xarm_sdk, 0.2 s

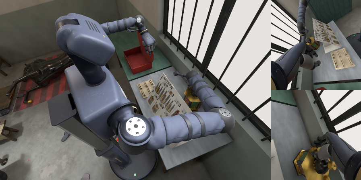R 604 -23 953, -1 -7 -100, 88 47 -5, 17, tips 15 29 124, 24 60 126, 6 61 125, -10 40 66, -22 39 59. L 471 296 1128, 0 -7 -100, -1 100 -7, 7, tips 16 -31 125, 16 -62 126, 7 -44 74, -10 -40 66, -21 -39 60. Base. Camera 52 -373 1733, 21 57 -79, 85 -51 -14
right.set_servo_cartesian([604.2, -23.5, 952.9, -177.3, 3.3, 118.4])
right.set_gripper_position(147)
right.move_thumb(15.1, 29.1, 124.3)
right.move_index(24.1, 59.8, 126.0)
right.move_middle(6.0, 61.5, 125.3)
right.move_ring(-10.3, 39.7, 65.5)
right.move_little(-21.8, 39.2, 59.4)
left.set_servo_cartesian([470.6, 296.2, 1127.8, -176.1, 0.2, -179.7])
left.set_gripper_position(60)
left.move_thumb(15.5, -31.0, 124.6)
left.move_index(15.9, -61.9, 125.8)
left.move_middle(6.7, -43.7, 74.4)
left.move_ring(-9.7, -40.0, 66.0)
left.move_little(-21.5, -39.2, 59.5)
base.move(0.0, 0.0, 0.0)

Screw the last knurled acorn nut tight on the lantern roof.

right.set_servo_cartesian([604.4, -23.5, 953.7, -176.9, 2.3, 136.1])
right.set_gripper_position(117)
right.move_thumb(15.0, 32.3, 123.7)
right.move_index(23.5, 56.3, 124.9)
right.move_middle(6.5, 60.4, 124.8)
right.move_ring(-10.4, 39.8, 65.8)
right.move_little(-21.6, 39.3, 59.6)
left.set_servo_cartesian([470.7, 296.5, 1127.6, -176.1, 0.2, -179.7])
left.set_gripper_position(56)
left.move_thumb(15.7, -30.1, 124.7)
left.move_index(16.5, -62.7, 125.8)
left.move_middle(6.6, -43.8, 73.7)
left.move_ring(-9.8, -40.0, 65.6)
left.move_little(-20.9, -39.4, 58.9)
base.move(-0.1, 0.0, 0.0)
